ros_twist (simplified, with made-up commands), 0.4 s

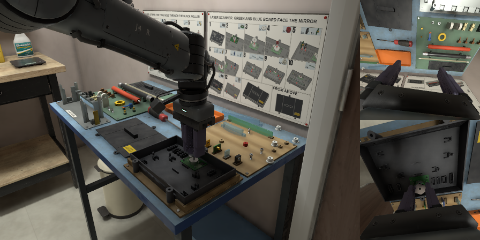R 230 -245 46, 1 -1 -100, 0 100 -1, 29. L 323 170 235, 19 -2 -98, 12 99 0, 94. Base. Camera -147 -679 385, 56 72 -41, 78 -62 -3

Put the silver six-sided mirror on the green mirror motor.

right_twist: {linear: {x: 0.000, y: 0.000, z: -0.022}, angular: {x: 0.00, y: 0.00, z: 0.00}}
right_gripper: {position: 0.025}
left_twist: {linear: {x: 0.000, y: 0.000, z: 0.000}, angular: {x: 0.00, y: 0.00, z: 0.00}}
left_gripper: {position: 0.094}
cmd_vel: {linear: {x: 0.000, y: 0.000}, angular: {z: 0.000}}
